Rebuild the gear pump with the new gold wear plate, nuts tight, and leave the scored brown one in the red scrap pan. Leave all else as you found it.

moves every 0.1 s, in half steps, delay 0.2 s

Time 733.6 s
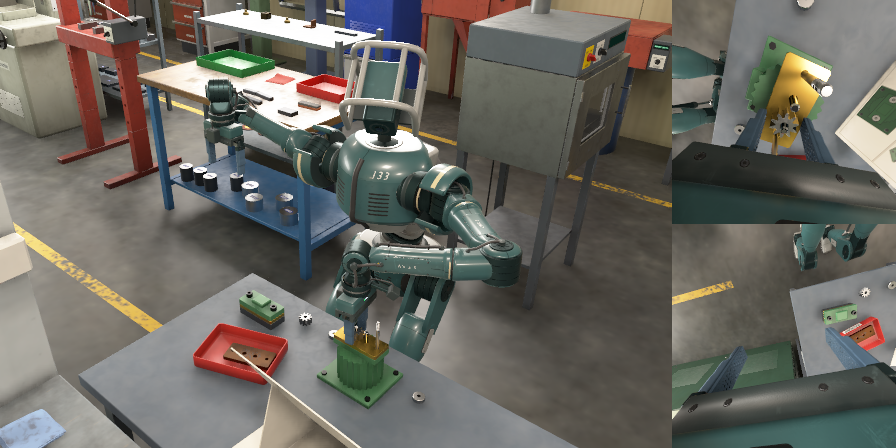C530 R429681634501600500575499433110e425661701 L515739524500600500448500415048e589681513

L500418500e501464504
L499422502e493464504
L494438510e488470503
L483462530500502500500
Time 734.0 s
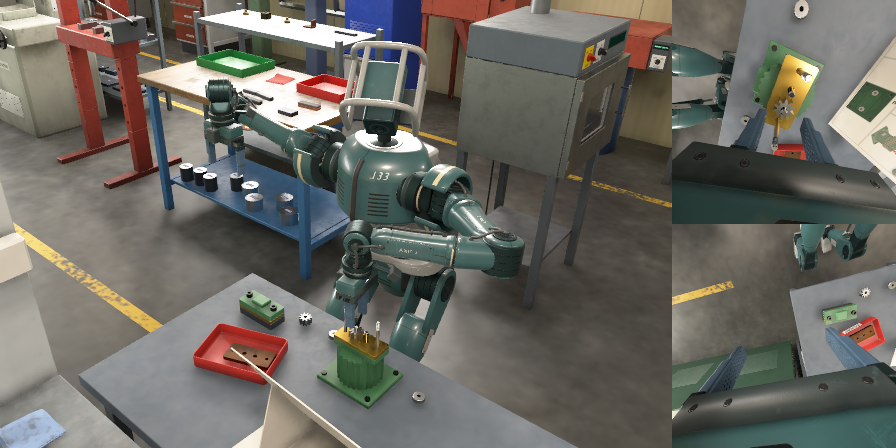C530 R429681634501600500575499433110e425661701 L515725524499600500448499415048e589676514

L471486550500504500500
L457502575500506500500
L446512588500506500500
L443530593500508500500
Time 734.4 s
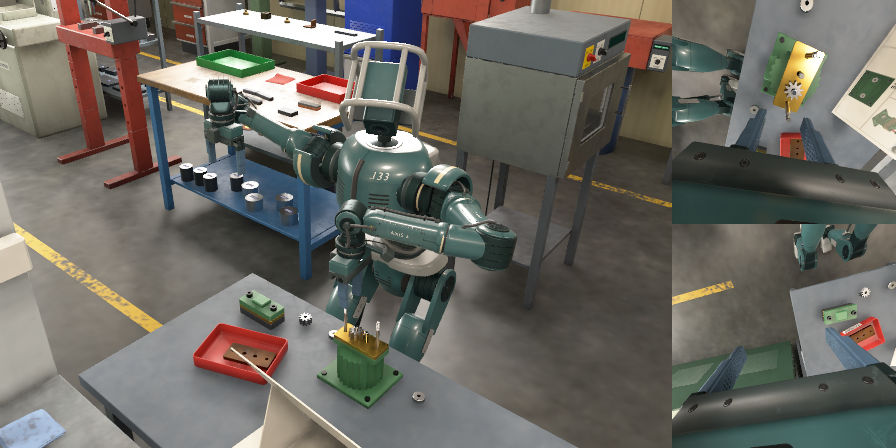C530 R429681634501600500575499433110e425661701 L510718532500600500446499416048e584671514

L445548591500508500500e407506508
L449566583500508500500e412516511
L452578578500508500500e413528514
L454584573502506499500e414538520
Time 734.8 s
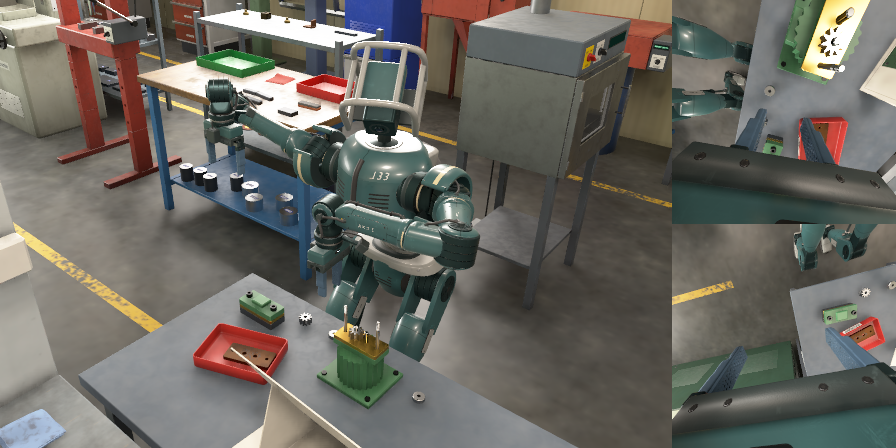C530 R429681634501600500575499433110e425661701 L498726551500600499442499419048e565671514

L455586569502506501500e420540525
L456586566501508502500e423540530
L463584558501508502500
L474578541
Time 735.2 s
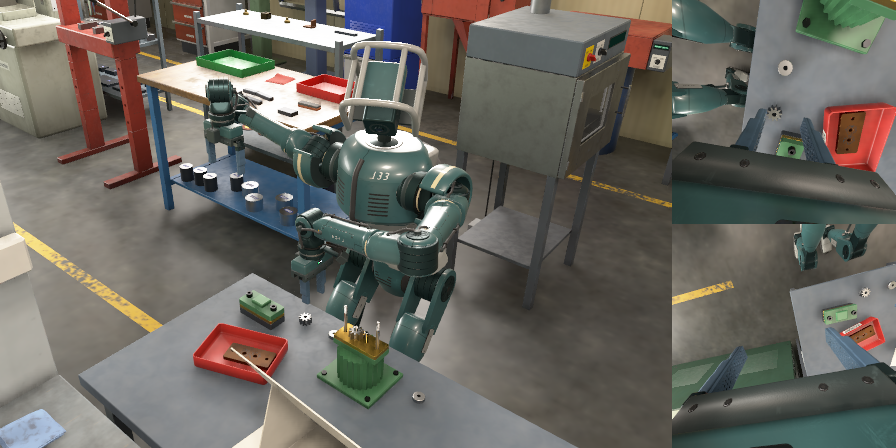C530 R429681634501600500575499433110e425661701 L488744567500600500437500422048e546678518

L487566520
L495548505
L498530501
L499516498
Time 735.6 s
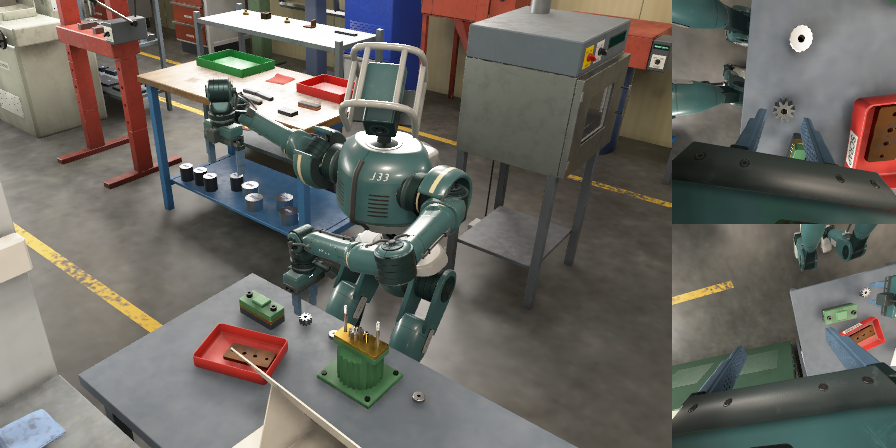C530 R429681634501600500575499433110e425661701 L483760575500600500435500424048e535687524

L500510500
hold
hold
hold
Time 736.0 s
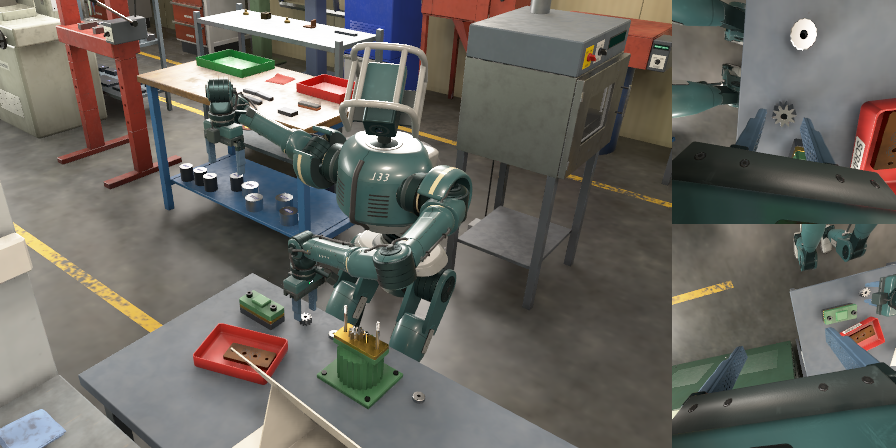C530 R429681634501600500575499433110e425661701 L483763575500600500435500424048e535690524

hold
hold
L501498498
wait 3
L498514501500502500500
L496528501
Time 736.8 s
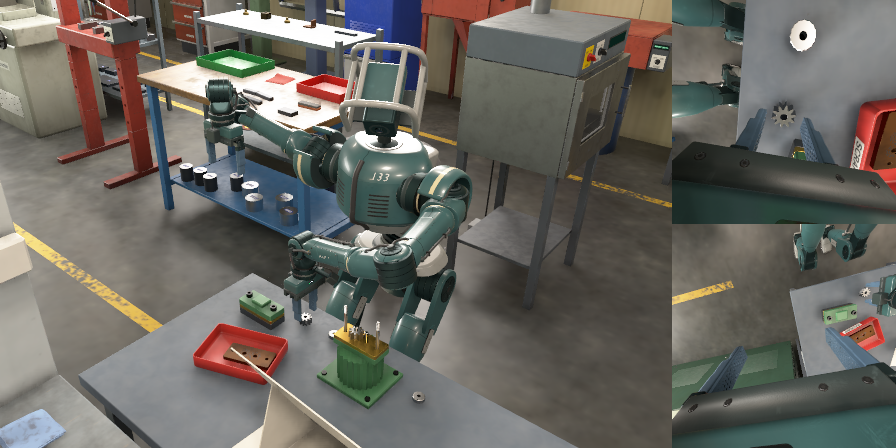C530 R429681634501600500575499433110e425661701 L483763574500600500435500424048e535690524

L498534501500502500500
L500530500
L501518502
hold
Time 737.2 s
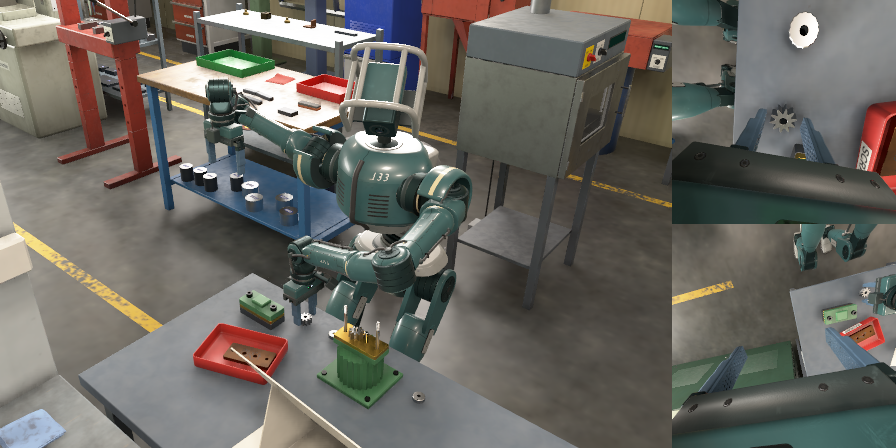C530 R429681634501600500575499433110e425661701 L482768574500600500434500425048e535693524

hold
L500500500500500500460
L500500500500500500460
L500500500500500500460
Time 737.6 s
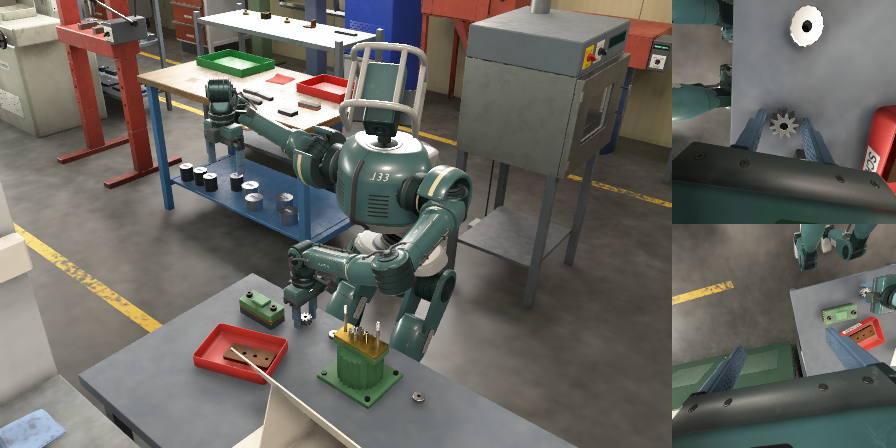C530 R429681634501600500575499433110e425661701 L482770575500600500434500425048e534694525

L500500500500500500462
hold
hold
hold
